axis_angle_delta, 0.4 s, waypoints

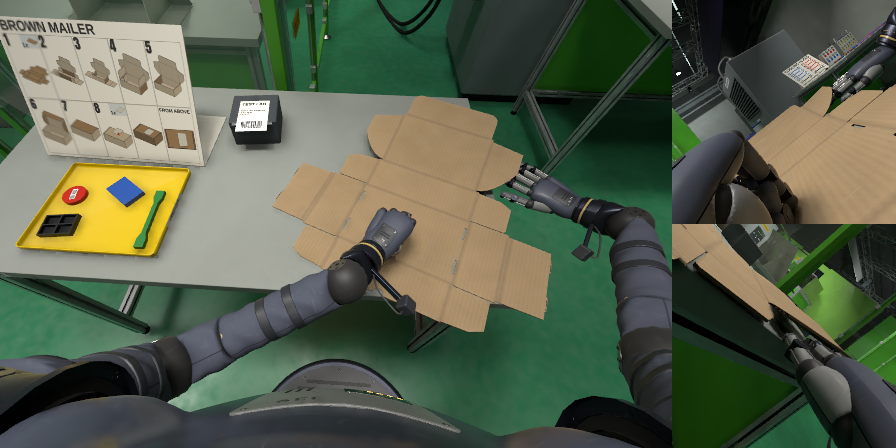R 594 -420 752, 46 27 -85, 51 71 49, 30, tips 56 103 75, 27 144 97, 4 153 102, -17 145 97, -40 123 85. L 454 -126 811, 50 -34 -80, -66 45 -60, 0, tips 21 -44 80, 17 -48 125, 6 -44 74, -10 -40 66, -22 -39 60. Camera 116 5 1374, 53 3 -85, 6 -100 0

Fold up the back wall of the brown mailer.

right position: 0.8 0.7 0.4; rotation: 0.06 -0.94 0.34 0.5; gripper: 3.0; thumb: 0.0 0.1 0.0; index: 0.0 0.0 0.0; middle: 0.0 0.1 -0.1; ring: 0.0 0.0 0.0; little: 0.0 0.0 0.0
left position: 0.0 0.1 -1.3; rotation: 0.64 0.75 0.16 1.2; thumb: 0.1 0.0 0.0; index: 0.0 0.3 -0.2; middle: 0.0 0.0 0.1; ring: 0.0 0.0 0.0; little: 0.0 0.0 0.1
